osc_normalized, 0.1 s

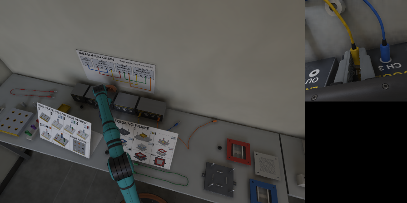R 848 271 58, 4 -1 -100, 29 96 0, 13. Base. Camera 63 -48 1268, 57 -3 -82, -3 -100 1

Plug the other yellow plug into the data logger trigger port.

[0.012, -0.004, -0.001, 0.000, 0.000, 0.000, 1.00, 0.000, 0.000, 0.000]
